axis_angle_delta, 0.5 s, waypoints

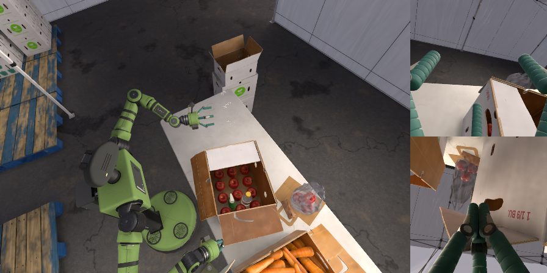R 429 -423 326, 79 11 -61, -53 62 -58, 2. L 630 187 505, 97 -25 0, -15 -59 79, 102. Camera 410 -477 1455, 11 50 -86, 92 -37 -10

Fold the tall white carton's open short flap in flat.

right position: 0.5 1.7 8.6; rotation: -0.65 0.75 -0.10 0.5; gripper: 0.1
left position: 0.0 0.0 0.0; rotation: 0.29 0.92 0.25 0.1
